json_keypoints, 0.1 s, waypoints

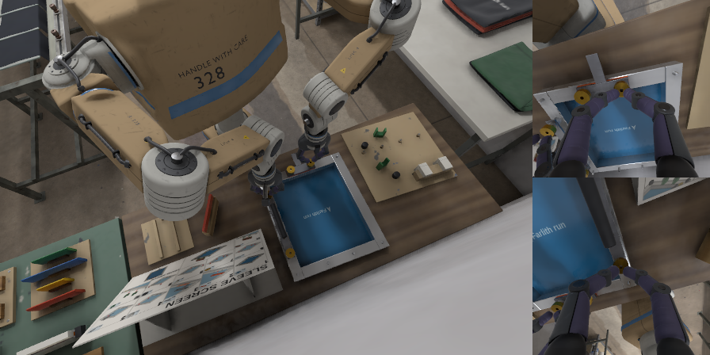R 295 -91 85, 0 0 -100, -69 -73 0, 5, tips 0 -11 146, 0 10 146. L 307 89 78, 0 0 -100, 55 84 0, 5, tips 0 11 146, 0 -10 147. Base. Camera 541 -252 836, -35 23 -91, 67 74 -7
{"right": {"points": [295.6, -90.4, 205.0, 303.9, -82.0, 84.9, 287.0, -99.9, 85.0], "thumb": [0.0, -10.9, 146.4], "index": [0.0, 10.2, 146.3]}, "left": {"points": [307.4, 88.3, 197.6, 314.0, 99.3, 77.7, 300.4, 78.4, 77.6], "thumb": [0.0, 11.3, 146.0], "index": [0.0, -10.2, 146.6]}, "base": [0.0, 0.0, 0.000]}

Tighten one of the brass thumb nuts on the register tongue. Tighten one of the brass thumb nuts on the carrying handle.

{"right": {"points": [295.6, -89.8, 205.3, 303.7, -81.6, 85.2, 287.1, -99.2, 85.3], "index": [0.0, 10.5, 146.5]}, "left": {"points": [306.4, 87.7, 199.3, 313.3, 99.0, 79.4, 299.3, 77.7, 79.3], "thumb": [0.0, 11.3, 146.1], "index": [0.0, -10.1, 147.0]}, "base": [0.0, 0.1, 0.001]}
